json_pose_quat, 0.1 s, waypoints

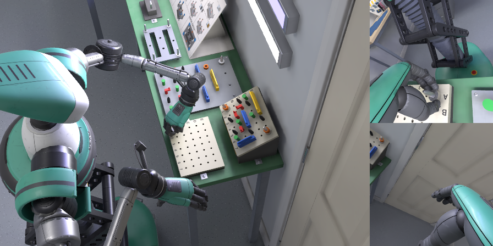R 351 -225 340, 0 0 -100, 100 0 0, 96, tips 15 -12 123, 21 106 124, 4 106 125, -13 107 122, -28 104 102. L 371 211 23, -1 -1 -100, 79 61 -1, 16, tips 14 -30 124, 24 -62 125, 6 -62 125, -10 -42 56, -22 -42 51. Base. Camera 336 -831 1652, 4 55 -84, 99 -14 -4
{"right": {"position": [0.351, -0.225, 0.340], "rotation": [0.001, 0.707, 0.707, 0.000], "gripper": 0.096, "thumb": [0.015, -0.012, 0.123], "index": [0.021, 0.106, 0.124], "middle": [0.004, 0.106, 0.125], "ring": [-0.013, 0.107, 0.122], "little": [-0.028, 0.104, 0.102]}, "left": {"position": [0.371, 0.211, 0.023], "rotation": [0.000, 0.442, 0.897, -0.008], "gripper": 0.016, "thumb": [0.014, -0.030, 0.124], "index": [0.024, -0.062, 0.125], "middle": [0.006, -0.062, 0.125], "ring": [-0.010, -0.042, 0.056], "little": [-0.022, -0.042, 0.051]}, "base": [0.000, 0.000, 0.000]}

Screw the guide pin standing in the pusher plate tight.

{"right": {"position": [0.350, -0.224, 0.340], "rotation": [0.000, 0.707, 0.707, 0.000]}, "left": {"position": [0.370, 0.211, 0.023], "rotation": [-0.002, 0.470, 0.883, -0.006], "gripper": 0.002, "thumb": [0.015, -0.033, 0.123], "index": [0.024, -0.061, 0.124], "little": [-0.021, -0.042, 0.051]}}
